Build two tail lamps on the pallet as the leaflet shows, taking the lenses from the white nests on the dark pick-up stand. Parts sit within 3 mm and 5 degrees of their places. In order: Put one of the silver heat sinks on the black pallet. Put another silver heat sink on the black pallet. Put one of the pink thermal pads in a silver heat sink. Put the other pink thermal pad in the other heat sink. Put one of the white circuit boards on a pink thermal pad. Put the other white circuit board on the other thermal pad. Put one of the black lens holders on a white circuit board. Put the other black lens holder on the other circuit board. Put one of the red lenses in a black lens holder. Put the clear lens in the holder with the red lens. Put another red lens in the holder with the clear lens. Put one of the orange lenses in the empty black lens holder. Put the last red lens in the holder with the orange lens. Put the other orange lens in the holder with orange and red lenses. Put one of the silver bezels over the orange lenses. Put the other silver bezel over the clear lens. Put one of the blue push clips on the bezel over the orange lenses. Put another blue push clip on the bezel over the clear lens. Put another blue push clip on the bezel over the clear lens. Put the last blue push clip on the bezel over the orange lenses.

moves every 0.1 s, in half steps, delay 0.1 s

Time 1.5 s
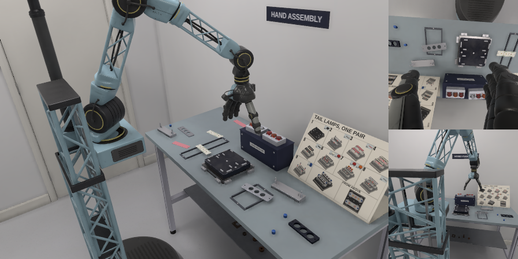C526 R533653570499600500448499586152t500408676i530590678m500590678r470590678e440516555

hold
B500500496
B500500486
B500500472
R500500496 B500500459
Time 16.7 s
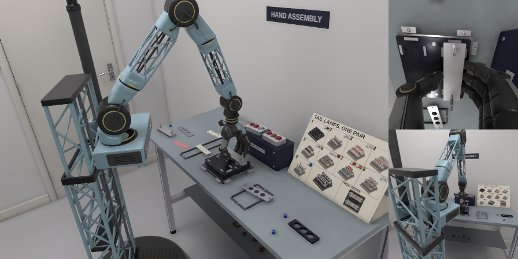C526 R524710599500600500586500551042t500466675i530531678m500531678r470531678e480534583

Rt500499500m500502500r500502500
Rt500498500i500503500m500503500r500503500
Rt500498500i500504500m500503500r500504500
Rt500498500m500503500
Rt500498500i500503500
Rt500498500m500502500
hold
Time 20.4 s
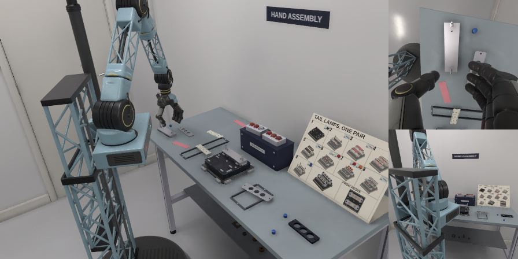C526 R438703696500600500581500559063t500456676i530542678m500542678r470542678e425531640

R464526542500498500500
R477526527
R489524511
R498516502
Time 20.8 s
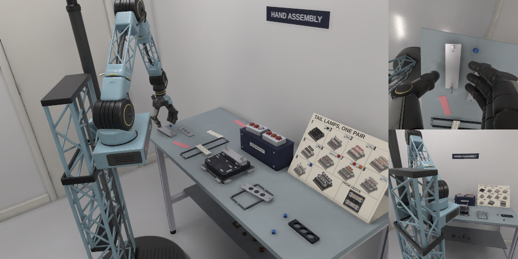C526 R431709704501600499580500560063t500456676i530542678m500542678r470542678e419537649

hold
hold
hold
hold
hold
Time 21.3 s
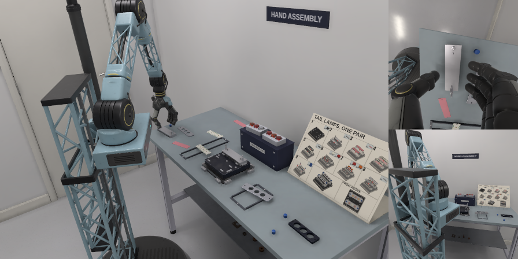C526 R431710704500600500580500560063t500456676i530542678m500542678r470542678e420538650

R500506498
R502514496
R502522492
R502528492502498500500
R500530494
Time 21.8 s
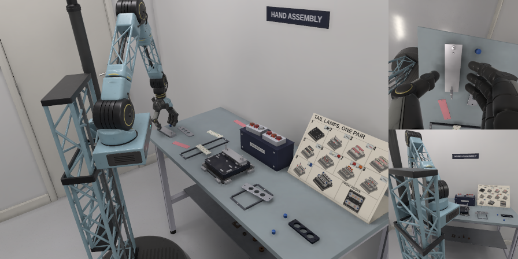C526 R431713703500600499580500560063t500456676i530542678m500542678r470542678e420540652

R500530496
R500526498
R500522500
R500514500
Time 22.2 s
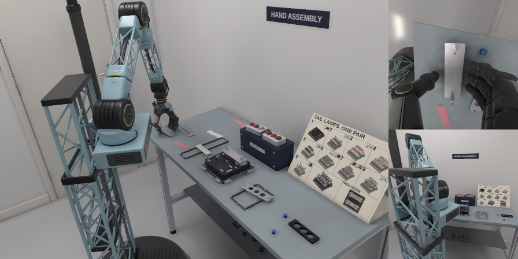C526 R431719702500600500579500561063t500456676i530542678m500542678r470542678e422544655

R500508500
hold
hold
hold
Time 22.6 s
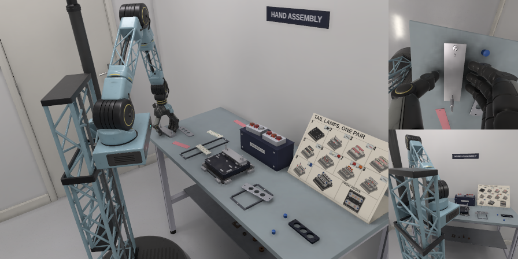C526 R431722702500600500579500561063t500456676i530542678m500542678r470542678e422546657

Rt500504500i500497500m500497500r500497500
Rt500507500i500493500m500493500r500493500
Rt500510500i500490500m500490500r500490500
R500502500500500500500t500512500i500489500m500489500r500489500
Rt500505499i500499500m500498500r500498500
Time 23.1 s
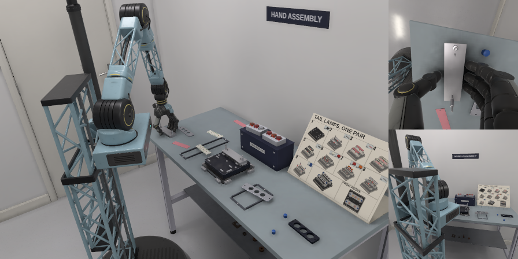C526 R431721702500600500579500561049t500462676i530534678m500535678r470534678e422546657

Rt500512497i500495499m500495499r500495499
Rt500518495i500491498m500492498r500491498
Rt500519495i500490498m500490498r500490498
R500498498t500518495i500490498m500490498r500489498
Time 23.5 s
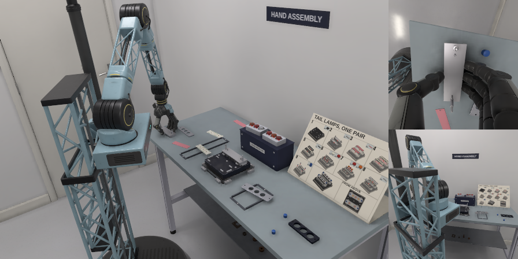C526 R431722702500600500579500561039t500468675i530531678m500531678r470531678e422546657

Ri500490498m500490498
R500488500r500489497
R500476500
R500464500
R500456500
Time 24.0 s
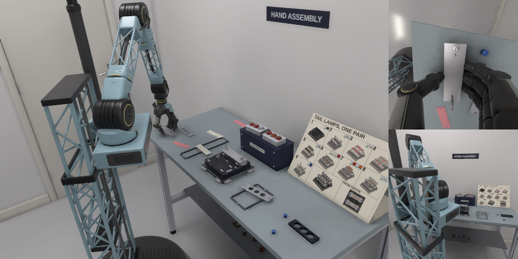C526 R431719702500600500579500561038t500469675i530531678m500530678r470530678e422544655

R500458500
R500468498
R500482498
hold
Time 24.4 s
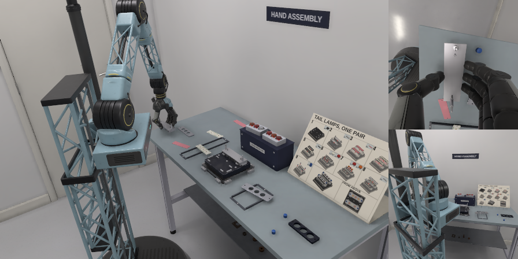C526 R431711702500600500579500561038t500469675i530531678m500530678r470530678e421539650

R500498500
hold
hold
R504496494500496500500
R509492486500492500500
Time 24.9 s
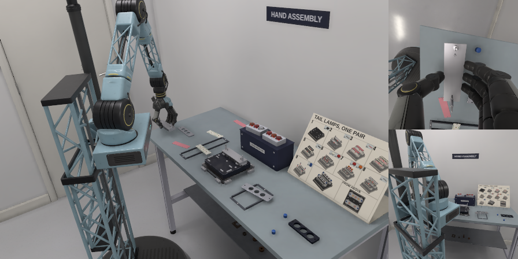C526 R431710702500600500579500561038t500469675i530531678m500530678r470530678e421538650

R515486475500484500500
R520482465500474500500
R526482457500468500500
R531486450500464500500
